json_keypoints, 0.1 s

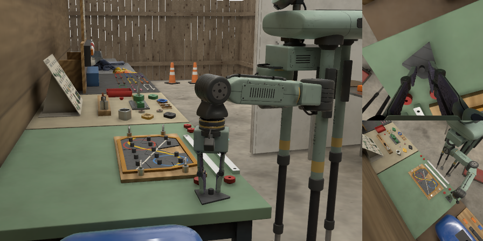R 594 474 29, 0 0 -100, 94 -34 0, 26. Base. Camera 864 1446 428, -19 -96 -22, -98 19 0
{"arm": {"points": [593.7, 474.0, 149.5, 572.1, 481.9, 29.4, 615.8, 466.0, 29.5]}, "base": [0.0, 0.0, 0.000]}

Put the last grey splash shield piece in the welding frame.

{"arm": {"points": [593.6, 473.6, 141.5, 572.1, 481.9, 21.4, 615.8, 466.0, 21.5]}, "base": [0.1, 0.0, 0.000]}
